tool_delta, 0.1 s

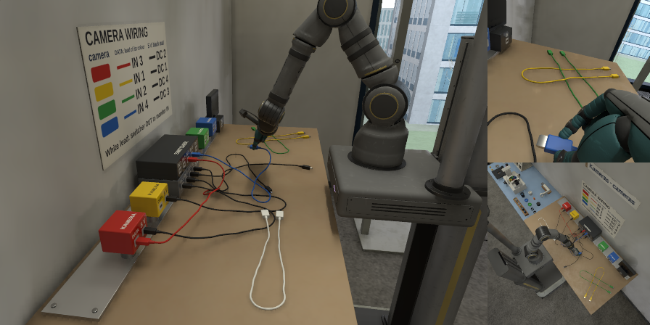R 41 414 1076, -44 87 24, 48 0 88, 3, tips 7 29 103, 14 52 105, 6 38 52. Base. Camera 495, 0 41 91, 100 -1 0

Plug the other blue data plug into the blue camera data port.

R500500500500500500497t503509497i501491497m500500500 B491442500
